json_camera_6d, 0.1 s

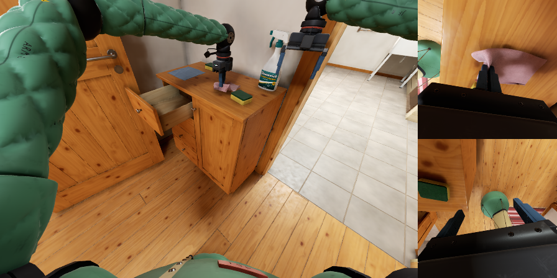R 327 -251 531, -8 84 54, 89 31 -34, 110. L 69 -295 747, 1 72 70, 62 -55 56, 4. Camera 1221, 0 -72 -70
{"right": {"position": [0.327, -0.251, 0.531], "rotation": [0.452, -0.453, 0.768, 0.888, 0.308, -0.341], "gripper": 0.110}, "left": {"position": [0.069, -0.295, 0.747], "rotation": [-0.787, -0.425, 0.447, 0.617, -0.553, 0.560], "gripper": 0.004}}

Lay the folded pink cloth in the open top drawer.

{"right": {"position": [0.327, -0.251, 0.530], "rotation": [0.452, -0.454, 0.768, 0.888, 0.309, -0.340], "gripper": 0.110}, "left": {"position": [0.069, -0.329, 0.713], "rotation": [-0.787, -0.426, 0.447, 0.617, -0.553, 0.559], "gripper": 0.006}}
